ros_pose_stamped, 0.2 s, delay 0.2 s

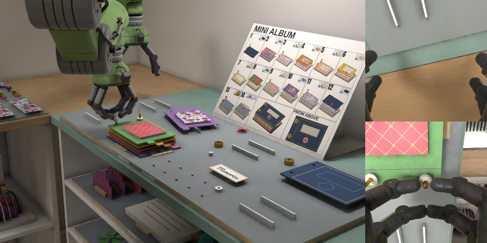R 367 191 860, 0 0 -100, -100 1 0, 10, tips 18 -13 131, 18 13 131, -18 7 130, -18 -7 131. L 578 437 904, 0 0 -100, -96 28 0, 122, tips 18 69 147, 18 -69 146, -18 -69 147, -18 69 147. Base. Camera -225 -936 1277, 55 77 -32, 81 -58 1
right_pose: {position: {x: 0.3672, y: 0.1908, z: 0.8603}, orientation: {x: 0.702, y: -0.712, z: 0.000, w: 0.000}}
right_gripper: {position: 0.0104}
right_thumb: {thumb_x: 0.0185, thumb_y: -0.0134, thumb_z: 0.1308}
right_index: {index_x: 0.0184, index_y: 0.0130, index_z: 0.1312}
right_middle: {middle_x: -0.0184, middle_y: 0.0069, middle_z: 0.1305}
right_ring: {ring_x: -0.0184, ring_y: -0.0068, ring_z: 0.1306}
left_pose: {position: {x: 0.5783, y: 0.4366, z: 0.9037}, orientation: {x: -0.599, y: 0.801, z: 0.000, w: 0.000}}
left_gripper: {position: 0.1218}
left_thumb: {thumb_x: 0.0184, thumb_y: 0.0692, thumb_z: 0.1469}
left_index: {index_x: 0.0184, index_y: -0.0686, index_z: 0.1465}
left_middle: {middle_x: -0.0184, middle_y: -0.0690, middle_z: 0.1467}
left_ring: {ring_x: -0.0184, ring_y: 0.0689, ring_z: 0.1465}
base: {forward: 0.0000, left: 0.0000, turn_left: 0.000}

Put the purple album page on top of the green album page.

right_pose: {position: {x: 0.3704, y: 0.1223, z: 0.8901}, orientation: {x: 0.702, y: -0.712, z: 0.000, w: 0.000}}
right_gripper: {position: 0.0251}
right_thumb: {thumb_x: 0.0185, thumb_y: -0.0197, thumb_z: 0.1309}
right_index: {index_x: 0.0184, index_y: 0.0204, index_z: 0.1312}
right_middle: {middle_x: -0.0184, middle_y: 0.0195, middle_z: 0.1304}
right_ring: {ring_x: -0.0184, ring_y: -0.0195, ring_z: 0.1306}
left_pose: {position: {x: 0.5830, y: 0.3330, z: 0.9044}, orientation: {x: -0.599, y: 0.801, z: 0.000, w: 0.000}}
left_gripper: {position: 0.1217}
left_thumb: {thumb_x: 0.0184, thumb_y: 0.0688, thumb_z: 0.1469}
left_index: {index_x: 0.0184, index_y: -0.0687, index_z: 0.1464}
left_middle: {middle_x: -0.0184, middle_y: -0.0684, middle_z: 0.1463}
left_ring: {ring_x: -0.0184, ring_y: 0.0690, ring_z: 0.1465}
base: {forward: 0.0000, left: 0.0001, turn_left: 0.000}
